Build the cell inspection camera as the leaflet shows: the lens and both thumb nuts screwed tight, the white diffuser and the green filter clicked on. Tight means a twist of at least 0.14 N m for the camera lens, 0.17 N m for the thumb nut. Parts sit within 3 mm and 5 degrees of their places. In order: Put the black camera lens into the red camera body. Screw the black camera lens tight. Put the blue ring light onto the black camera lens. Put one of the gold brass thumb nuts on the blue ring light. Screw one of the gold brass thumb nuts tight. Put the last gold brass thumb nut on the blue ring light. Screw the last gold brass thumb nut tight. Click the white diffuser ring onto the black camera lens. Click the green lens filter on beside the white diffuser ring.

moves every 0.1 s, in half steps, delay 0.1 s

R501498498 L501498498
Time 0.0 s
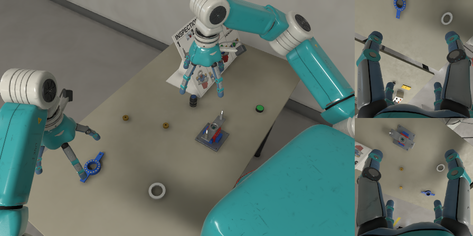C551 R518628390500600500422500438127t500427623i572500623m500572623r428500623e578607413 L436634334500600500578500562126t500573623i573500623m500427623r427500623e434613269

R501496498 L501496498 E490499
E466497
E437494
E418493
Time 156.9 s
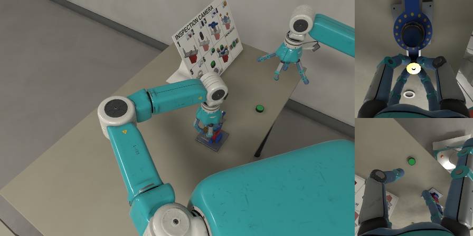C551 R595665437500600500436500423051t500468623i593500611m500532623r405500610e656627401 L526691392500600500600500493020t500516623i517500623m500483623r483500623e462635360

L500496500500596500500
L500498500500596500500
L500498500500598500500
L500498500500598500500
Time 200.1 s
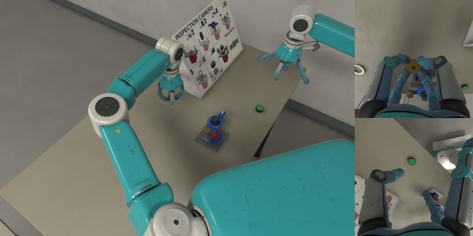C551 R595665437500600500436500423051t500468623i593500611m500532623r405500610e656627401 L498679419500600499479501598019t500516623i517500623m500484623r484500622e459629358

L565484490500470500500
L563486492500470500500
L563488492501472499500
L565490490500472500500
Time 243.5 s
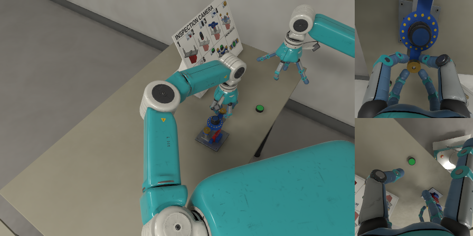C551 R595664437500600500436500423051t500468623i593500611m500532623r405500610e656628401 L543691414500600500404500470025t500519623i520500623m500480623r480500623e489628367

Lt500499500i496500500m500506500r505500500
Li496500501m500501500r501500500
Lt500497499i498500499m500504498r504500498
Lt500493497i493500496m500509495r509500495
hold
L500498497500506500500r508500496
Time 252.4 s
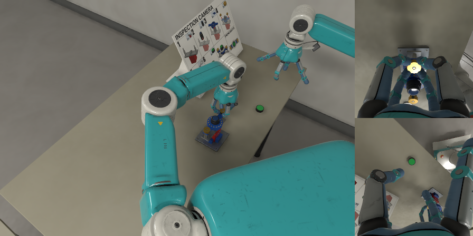C551 R595664437500600500436500423051t500468623i593500611m500532623r405500610e656628401 L543691414500600499599500515018t500516623i515500622m500484623r484500623e488634367

L501496499501506501500i477497486m503526483r524497485
Li477497486m502526483r524497485
L501496499500506500500i478497486m502526483r524497485
L499496499500506500500i478497486m502526483r524497485
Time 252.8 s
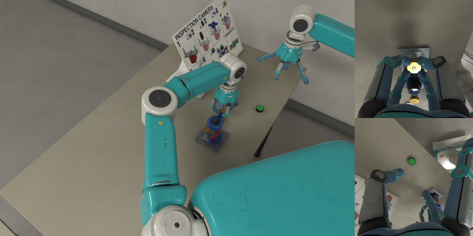C551 R595664437500600500436500423051t500468623i593500611m500532623r405500610e656628401 L543691414500600500599500512018t500516623i515500622m500484623r484500623e488634367

L499496499500506500500i478497486m502526483r524497485
Lt501483490i478497486m502526483r524497485
L500496500500506500500i478497487m502526484r524497485
Li478497487m502526484r525497485
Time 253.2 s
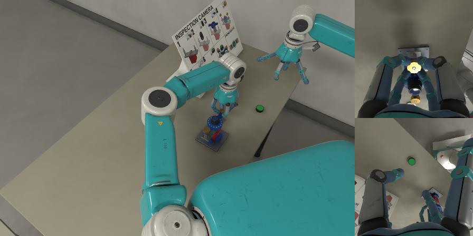C551 R595664437500600500436500423051t500468623i593500611m500532623r405500610e656628401 L543691414500600499600500509018t500516623i515500622m500484623r484500623e488634367

L501496499501506501500i478497487m502526484r525497485
L501496499501506501500i478497487m502526484r525497485
L500496500500506500500i478497487m502526484r525497485
L499496499500506500500i478497487m502526484r525497485
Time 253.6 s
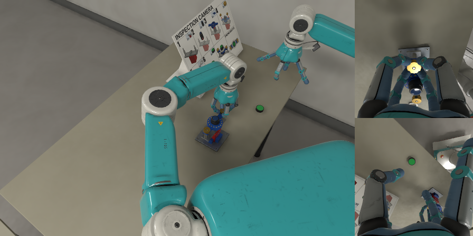C551 R595664437500600500436500423051t500468623i593500611m500532623r405500610e656628401 L543691414500600499600500506018t500516623i515500622m500484623r484500623e488634367

L500496497500506500500i478497487m502526484r525497485
Li478497487m502526484r525497485
L501498499500500500500i478497487m502526484r525497485
Li478497487m502525484r525497485
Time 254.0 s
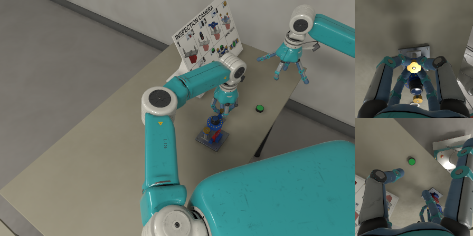C551 R595664437500600500436500423051t500468623i593500611m500532623r405500610e656628401 L543691414500600499600500505018t500516623i516500622m500484623r484500623e488634367

Li478497487m502525484r525497484
Li478497487m502526484r525497484
L499496499i478497487m502525484r525497484
Lt500487493i483498491m501520489r520498489
Lt500495498i494499497m501507497r507499497
Lt500501500i501500500m500499500r499500500
Lt500502500i502500500m500498500r498500500
Lt500503500i503500500m500497500r497500500
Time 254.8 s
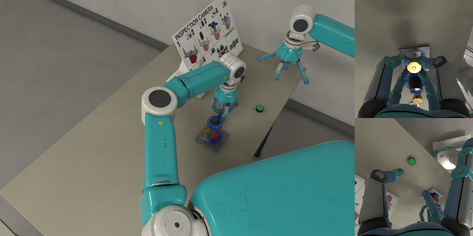C551 R595664437500600500436500423051t500468623i593500611m500532623r405500610e656628401 L543691414500600499600500505021t500518623i517500622m500483623r482500624e488634367

Lt500503500i504500500m500496500r497500500
Lt500505500i505500501m500495500r495500500
Lt500503500i503500501r496500500
Li502500501r498500500
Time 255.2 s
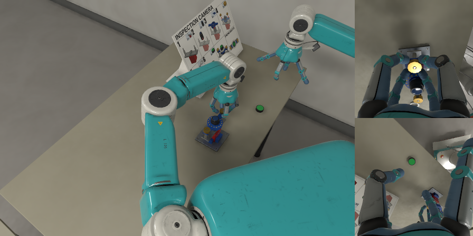C551 R595664437500600500436500423051t500468623i593500611m500532623r405500610e656628401 L543691414500600499600500505030t500522623i521500622m500479623r478500623e488634367

hold
Li501500500
L501492499
L501484499
L501474499
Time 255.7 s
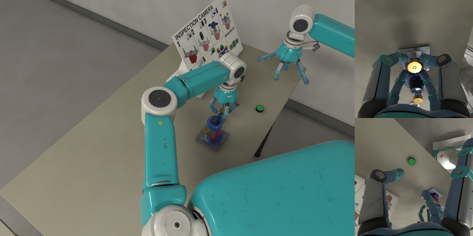C551 R595665437500600500436500423051t500468623i593500611m500532623r405500610e656628401 L543690414500600499600500505032t500523623i523500623m500477623r477500624e488633367

L501466499
L503460497
L503458497
L501470499
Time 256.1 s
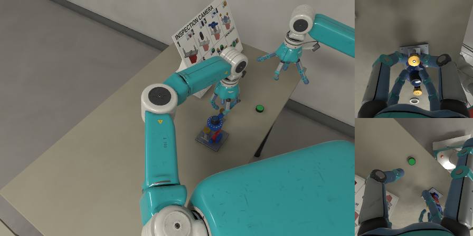C551 R595664437500600500436500423051t500468623i593500611m500532623r405500610e656628401 L543683414500600499600500505032t500523623i523500623m500477623r477500623e488629367

hold
hold
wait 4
L500498497
hold
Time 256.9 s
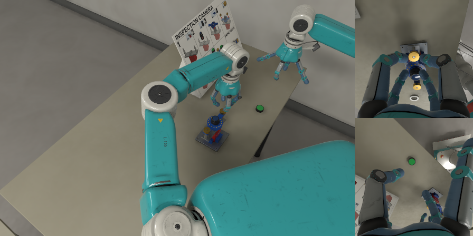C551 R595664437500600500436500423051t500468623i593500611m500532623r405500610e656628401 L543681414500600499600500505032t500523623i523500623m500477623r477500623e488628367

hold
hold
L500484497t500508500i508500500m500492500r492500500
L497472495t500517500i517500500m500484500r484500500
L489468485500498500500t500520500i520500500m500480500r480500500
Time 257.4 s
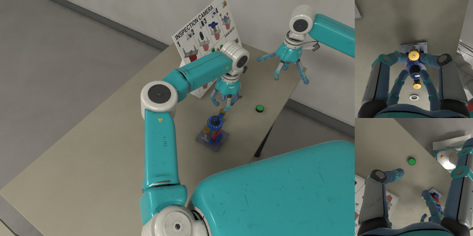C551 R595665437500600500436500423051t500468623i593500611m500532623r405500610e656628401 L543679413500600499600500505045t500530624i529500623m500471623r471500624e488627366

L482474476
L473482468
L467488462
L461492457500498500500
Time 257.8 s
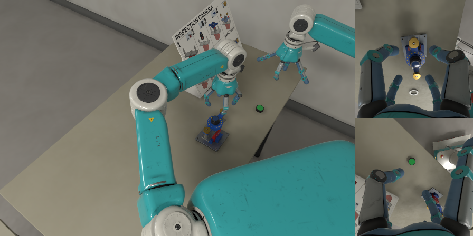C551 R595665437500600500436500423051t500468623i593500611m500532623r405500610e656628401 L537675407500600499600500506074t500544623i543500623m500457623r457500624e479624365

L459494453
L457496452500498500500
L456496450
L454496449
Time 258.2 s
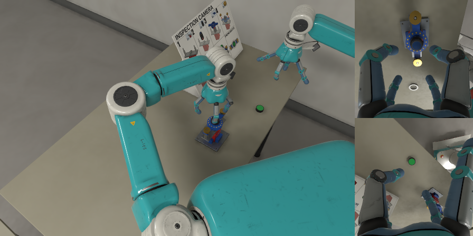C551 R595665437500600500436500423051t500468623i593500611m500532623r405500610e656628401 L528675397500600500600500507074t500544623i544500623m500456623r456500624e466623360

L454498446499498501500
L451500443
L447502442500498500500
L445504441
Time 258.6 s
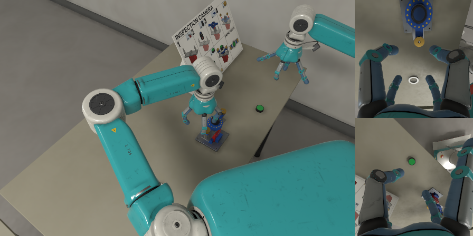C551 R595665437500600500436500423051t500468623i593500611m500532623r405500610e656628401 L517675386500600500600500508074t500544623i544500623m500456623r456500624e452623353

L447506439499498499500
L449510436
L451512435499498501500
L452514436
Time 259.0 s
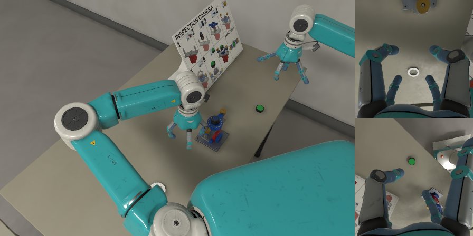C551 R595665437500600500436500423051t500468623i593500611m500532623r405500610e656628401 L505678373500600500600500509074t500544623i544500623m500456623r456500624e440624342

L452516439500498500500
L453516442
L453516442500498500500
L455518442e462500434
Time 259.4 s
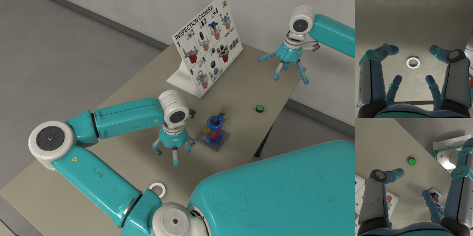C551 R595665437500600500436500423051t500468623i593500611m500532623r405500610e656628401 L495682360500600500599500511074t500544623i544500623m500456623r456500624e429626329

L457522443499498501500
L460528449
L466532457e473534446
Re500502500 L481526473499502501500e480584474
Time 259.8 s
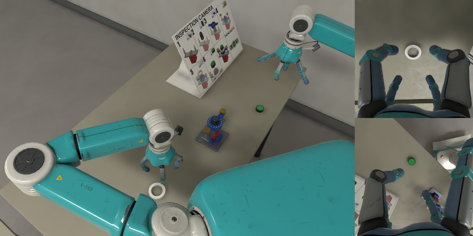C551 R595665437500600500436500423051t500468623i593500611m500532623r405500610e656628401 L486688350499600500599501512074t500544623i544500623m500456623r456500624e423629316

L491516486e491630495
L494510492500500500500e504648498
L494510492e518646500
L494508492500496500500e528634498
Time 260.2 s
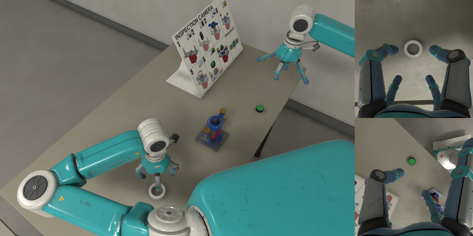C551 R595665437500600500436500423051t500468623i593500611m500532623r405500610e656628401 L484692347499600499599501511074t500544623i544500623m500456623r456500624e423658315

L494504495500496500500e522586496
L496502496
L498502496e503512497
L500498497500500500500
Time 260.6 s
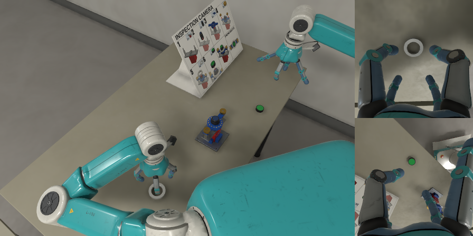C551 R595665437500600500436500423051t500468623i593500611m500532623r405500610e656628401 L483693347500600499599500513074t500544623i544500623m500456623r456500624e426669314

hold
hold
hold
L500508500
L500520500500498500500e495500488
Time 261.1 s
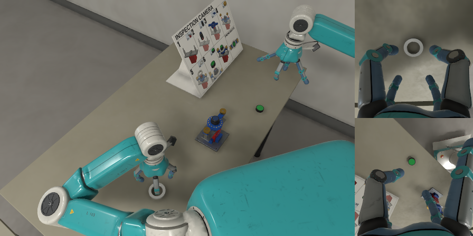C551 R595665437500600500436500423051t500468623i593500611m500532623r405500610e656628401 L483693347500600499599500513074t500544623i544500623m500456623r456500624e426670313

L500532497
L498538496
L498542496e494508476
L497544497e490494478
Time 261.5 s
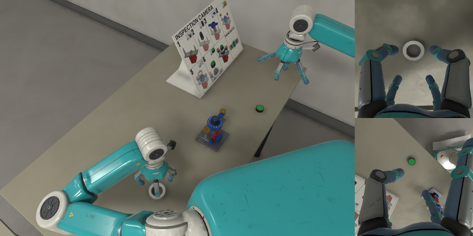C551 R595665437500600500436500423051t500468623i593500611m500532623r405500610e656628401 L483701346500600499599500514074t500544623i544500623m500456623r456500624e425671309

L499542499e489488482
L500540497503498500500e492488485
L501534499
L500526500
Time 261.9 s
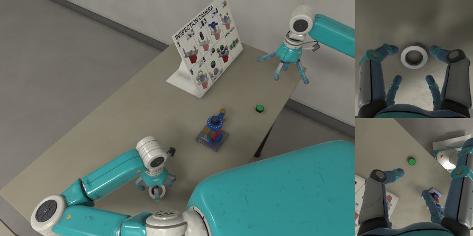C551 R595665437500600500436500423051t500468623i593500611m500532623r405500610e656628401 L482711346500600500599500514074t500544623i544500623m500456623r456500624e424670306

L500514500
hold
hold
hold
